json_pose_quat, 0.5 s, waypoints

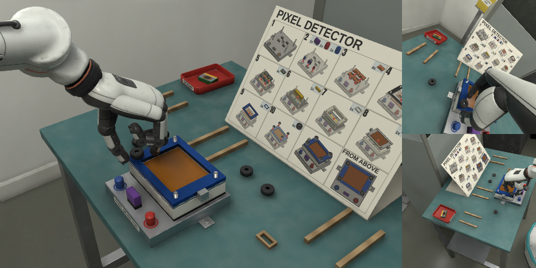R 488 3 93, -2 -2 -100, 90 -43 -1, 23, tips 21 36 176, 21 99 178, 9 62 105, -14 57 94, -30 56 85. Base. Camera 68 -518 611, 61 52 -59, 64 -77 -2
{"arm": {"position": [0.488, 0.003, 0.093], "rotation": [0.002, 0.846, 0.534, -0.014], "gripper": 0.023, "thumb": [0.021, 0.036, 0.176], "index": [0.021, 0.099, 0.178], "middle": [0.009, 0.062, 0.105], "ring": [-0.014, 0.057, 0.094], "little": [-0.030, 0.056, 0.085]}, "base": [0.000, 0.000, 0.000]}

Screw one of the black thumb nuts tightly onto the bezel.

{"arm": {"position": [0.489, 0.008, 0.100], "rotation": [0.001, 0.859, 0.512, -0.014], "gripper": 0.020, "thumb": [0.022, 0.036, 0.176], "index": [0.022, 0.095, 0.178], "middle": [0.009, 0.062, 0.106], "ring": [-0.014, 0.057, 0.093], "little": [-0.030, 0.056, 0.084]}}
